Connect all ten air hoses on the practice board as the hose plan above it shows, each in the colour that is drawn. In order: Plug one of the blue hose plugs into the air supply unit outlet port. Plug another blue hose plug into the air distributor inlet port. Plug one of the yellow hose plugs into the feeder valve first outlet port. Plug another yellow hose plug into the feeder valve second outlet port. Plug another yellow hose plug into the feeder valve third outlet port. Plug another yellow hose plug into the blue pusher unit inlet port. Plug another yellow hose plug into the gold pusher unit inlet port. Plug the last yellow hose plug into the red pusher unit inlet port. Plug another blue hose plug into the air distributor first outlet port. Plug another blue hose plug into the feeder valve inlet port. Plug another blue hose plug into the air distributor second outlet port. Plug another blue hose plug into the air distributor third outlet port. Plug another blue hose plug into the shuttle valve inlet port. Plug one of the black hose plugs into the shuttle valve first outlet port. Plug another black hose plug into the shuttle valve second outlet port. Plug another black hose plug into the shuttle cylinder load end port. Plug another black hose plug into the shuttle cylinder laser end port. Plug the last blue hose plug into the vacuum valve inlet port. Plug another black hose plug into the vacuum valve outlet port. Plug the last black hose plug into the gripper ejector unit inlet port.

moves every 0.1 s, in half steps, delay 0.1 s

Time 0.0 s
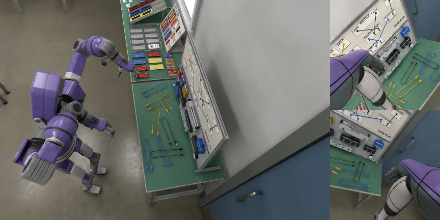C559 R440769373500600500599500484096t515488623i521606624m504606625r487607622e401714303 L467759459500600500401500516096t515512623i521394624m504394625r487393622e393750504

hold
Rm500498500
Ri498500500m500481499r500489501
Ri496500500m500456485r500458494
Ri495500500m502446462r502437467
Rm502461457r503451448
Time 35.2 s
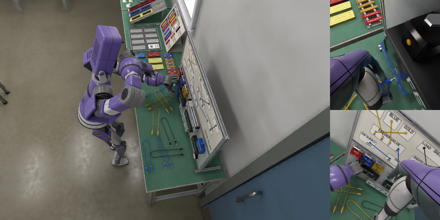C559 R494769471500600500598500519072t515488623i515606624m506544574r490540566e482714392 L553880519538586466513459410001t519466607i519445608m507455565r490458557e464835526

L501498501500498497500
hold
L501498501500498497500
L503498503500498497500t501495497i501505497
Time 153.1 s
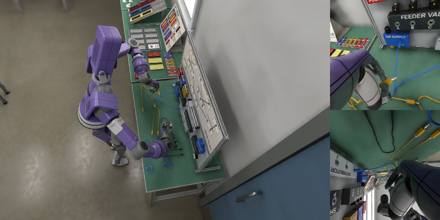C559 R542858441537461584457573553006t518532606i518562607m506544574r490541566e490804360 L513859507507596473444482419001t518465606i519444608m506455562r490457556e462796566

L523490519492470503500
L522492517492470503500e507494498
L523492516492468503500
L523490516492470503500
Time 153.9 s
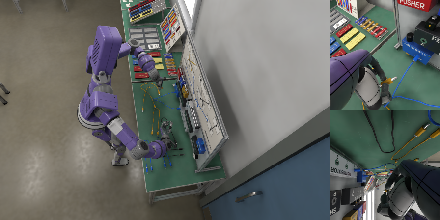C559 R542858441537461584457573553006t518532606i518562607m506544574r490541566e490804360 L524856514517593466484468406001t518465606i519444608m506455562r490457556e464796564

L551506512490470496500t501492496i501507496
L551506509490470496500t501491496e520502481
L551508509491472498500t501490495i501509495
L556508510493476496500t501489494
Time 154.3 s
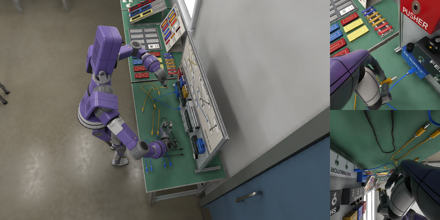C559 R542858441537461584457573553006t518532606i518562607m506544574r490541566e490804360 L537857517527589464507461408001t518465606i519444608m506455562r490457556e470797559

L556508510494482497500i502510494
L544506508
L530502503499496499500
L514500502t502490495i502509495
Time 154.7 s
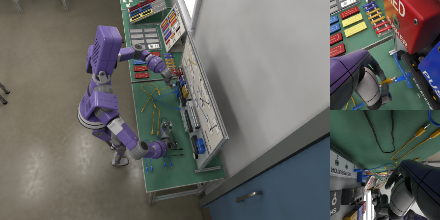C559 R542858441537461584457573553006t518532606i518562607m506544574r490541566e490804360 L547859518531588464515458411000t518465606i519444608m506455562r490457556e474799554

L504498501t501494497i501506497
Li501505498
L500500500
Lt501495497
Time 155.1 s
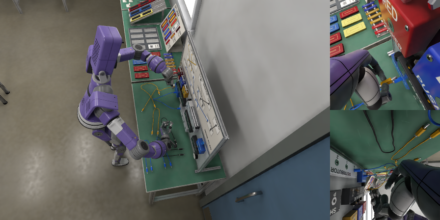C559 R542858441537461584457573553006t518532606i518562607m506544574r490541566e490804360 L548858518532588464515458411001t518465606i519444608m506455562r490457556e474799554

L503500500i501505497
L507498501500502500500
L509496502
L509496505500502500500
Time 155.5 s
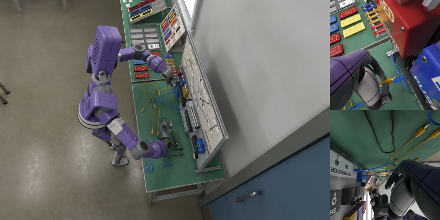C559 R542858441537461584457573553006t518532606i518562607m506544574r490541566e490804360 L549858519531588464514458410001t518465606i519444608m506455562r490457556e475798553

L507496504500504500500
L509496502
hold
hold
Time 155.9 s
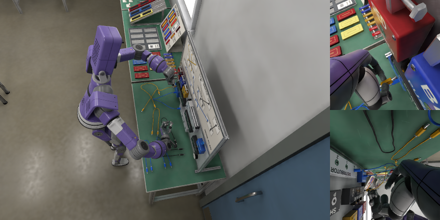C559 R542858441537461584457573553006t518532606i518562607m506544574r490541566e490804360 L550857519531588463513458410000t518465606i519444608m506455562r490457556e475798553

hold
hold
hold
L500500500500500503500
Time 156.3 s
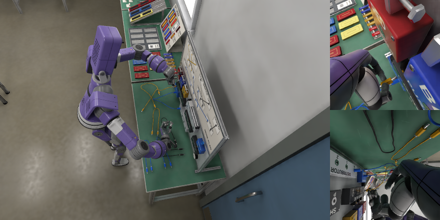C559 R542858441537461584457573553006t518532606i518562607m506544574r490541566e490804360 L550857519531588463513458410000t518465606i519444608m506455562r490457556e475798553

L501502499
L503500497499500504500
L501500499499500504500
L501498499500500503500
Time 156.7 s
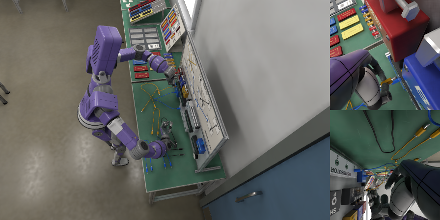C559 R542858441537461584457573553006t518532606i518562607m506544574r490541566e490804360 L551857519529588463514458410000t518465606i519444608m506455562r490457556e476798552

L500500500
hold
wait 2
L501500501
L504500501
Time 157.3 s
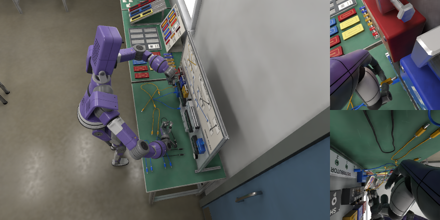C559 R542858441537461584457573553006t518532606i518562607m506544574r490541566e490804360 L551857519528589463514458410000t518465606i519444608m506455562r490457556e477798552

L507500501
L508500500
L507500501
L507500501
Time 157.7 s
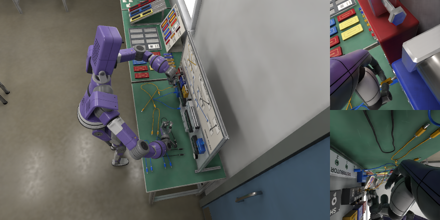C559 R542858441537461584457573553006t518532606i518562607m506544574r490541566e490804360 L552858519528589463514458410000t518465606i519444608m506455562r490457556e477798551

hold
L506500500t501494498i501506497
Lt501493497i501507496
Lt501492496i501508495
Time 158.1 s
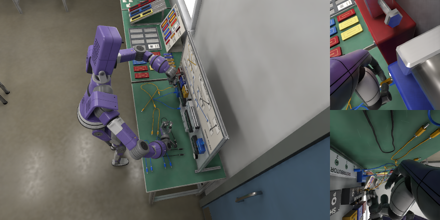C559 R542858441537461584457573553006t518532606i518562607m506544574r490541566e490804360 L553858519528589463514458410000t517465606i519444608m506455562r490457556e478798550

Lt502491496i502509495
Lt502489495i502510494
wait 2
L506500500t503483490i504516489m500500501
L508498500500500497500t504477485i505521484
L510498501
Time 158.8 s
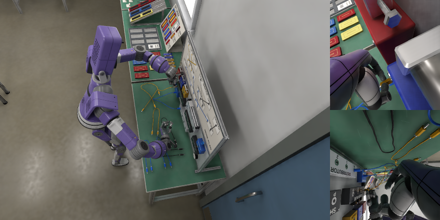C559 R542858441537461584457573553006t518532606i518562607m506544574r490541566e490804360 L553858519528589463514458410000t517465606i519444608m506455562r490457556e478798550

L510500504t504476484i505522483
L510500501500500497500
L513500501501500496500e504492498
L514500502
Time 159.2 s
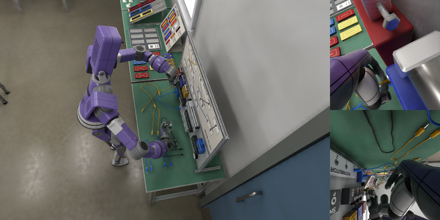C559 R542858441537461584457573553006t518532606i518562607m506544574r490541566e490804360 L553857520530588463514458410000t517464606i519444608m506455563r490457556e478797550

L516500501
hold
L514498499500502497500
hold
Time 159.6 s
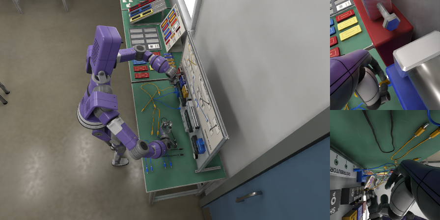C559 R542858441537461584457573553006t518532606i518562607m506544574r490541566e490804360 L554857520530588464513458410000t516464606i519444608m506455563r490457556e478797550

hold
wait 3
L514500499
L517498499
hold
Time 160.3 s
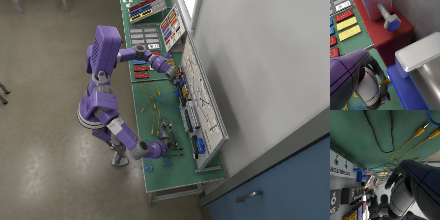C559 R542858441537461584457573553006t518532606i518562607m506544574r490541566e490804360 L554857520530588464513458410000t515464606i519444608m506455563r490457556e478797550

L518498501
hold
L517496499
hold
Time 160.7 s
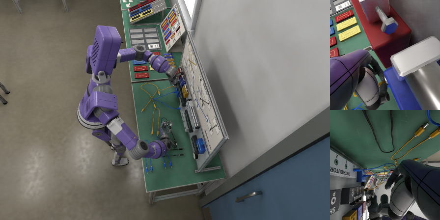C559 R542858441537461584457573553006t518532606i518562607m506544574r490541566e490804360 L554857520530588464513458410000t514464606i519444608m506455563r490457556e478797550

hold
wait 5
L517498499
L518496501
L521496501
